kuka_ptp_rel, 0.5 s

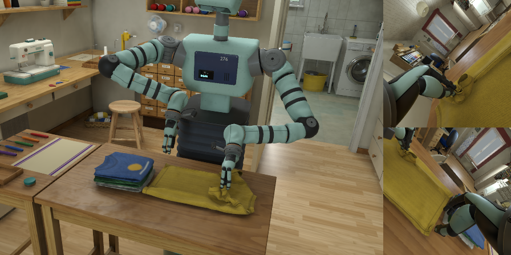R joints 80 47 -103 134 59 -103 152, 358 -105 92, 0 0 -100, 100 -3 0, 36, tips 12 15 105, 18 64 106, 4 63 105. L joints 36 41 -59 111 17 -89 107, 491 141 55, 35 3 -94, -94 -7 -35, 0, tips 13 -34 106, 22 -40 105, 2 -39 106. Torso joints 290. Base. Camera 1459 247 689, -89 -22 -40, -26 96 5

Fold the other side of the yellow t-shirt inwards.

R: GRIP(36.3)
L: PTP_REL {A1 -4.24, A2 -3.93, A3 -0.07, A4 -1.48, A5 -7.21, A6 -5.16, A7 5.59}
